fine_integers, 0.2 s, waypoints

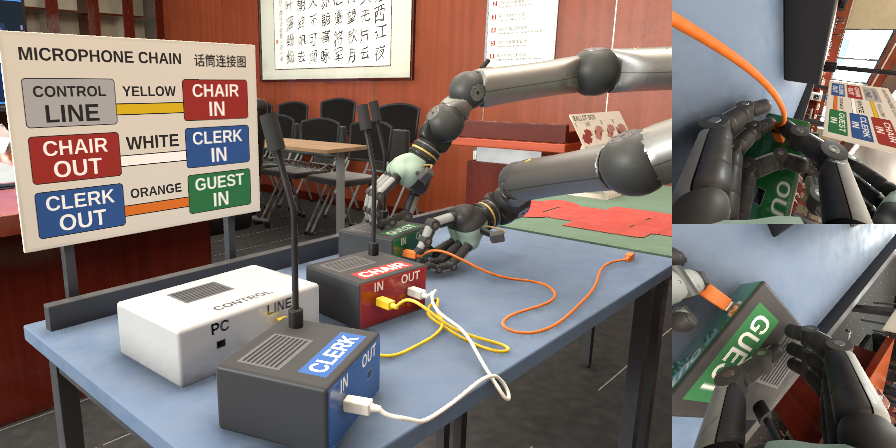R 805 9 875, 47 34 -81, 68 45 58, 2, tips 0 -10 144, 23 10 147, 0 10 147, -23 10 147. L 712 39 829, 65 69 -33, 23 24 94, 2, tips 0 3 142, 23 -23 147, 0 -17 149, -23 19 112. Base. Camera 497 1141 1135, 33 -92 -22, -94 -33 0
80541,900,87469,12906,24396,7989,239,0,-992,14365,2303,994,14678,0,1017,14687,-2303,994,14678,71180,3948,82879,8366,21032,14992,224,0,253,14152,2303,-2314,14707,0,-1741,14860,-2303,1927,11220,0,0,0

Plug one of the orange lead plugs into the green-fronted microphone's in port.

80342,936,86214,12973,24536,7900,2356,0,-3139,15018,2303,1021,14689,0,1020,14689,-2303,1021,14689,71735,3943,82784,8353,21033,14989,0,0,-180,13876,2303,-2288,14703,0,-548,14510,-2303,1897,11190,12,-7,-2
